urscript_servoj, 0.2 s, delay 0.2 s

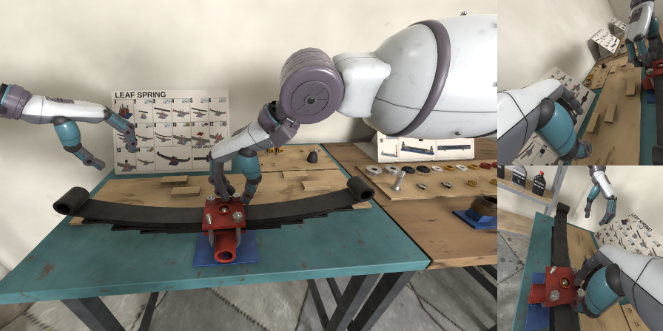R joints 149 47 -98 126 93 -54 24, 597 -2 124, 0 -1 -100, 51 86 -1, 23, tips 22 37 154, 33 79 155, 9 80 155. L joints -23 105 70 110 116 -46 -20, 718 298 169, 17 -20 -97, -63 73 -26, 57, tips 21 -19 153, 30 -97 155, 6 -96 155. Torso joints 268. Base. Head -4 31. Camera 270 -6 390, 86 -6 -51, -7 -100 0
servoj([2.5928, 0.8154, -1.7073, 2.2029, 1.6146, -0.9407, 0.4134]) # right
rq_move(207) # right
set_thumb([0.022, 0.037, 0.154]) # right
set_index([0.033, 0.079, 0.155]) # right
set_middle([0.009, 0.080, 0.155]) # right
servoj([-0.3970, 1.8407, 1.2273, 1.9272, 2.0311, -0.8081, -0.3434]) # left
rq_move(133) # left
set_thumb([0.021, -0.019, 0.153]) # left
set_index([0.030, -0.097, 0.155]) # left
set_middle([0.006, -0.096, 0.155]) # left
set_torso([0.268])
set_base([0.000, 0.000, 0.0000])
set_head([-0.0695, 0.5416])

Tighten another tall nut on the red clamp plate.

servoj([2.4036, 0.7757, -1.5336, 2.0223, 2.0358, -1.0793, -0.4527]) # right
rq_move(206) # right
set_thumb([0.021, 0.036, 0.154]) # right
set_index([0.034, 0.079, 0.154]) # right
set_middle([0.009, 0.079, 0.155]) # right
servoj([-0.3980, 1.8404, 1.2270, 1.9274, 2.0312, -0.8068, -0.3446]) # left
rq_move(134) # left
set_torso([0.269])
set_base([0.000, 0.000, -0.0003])
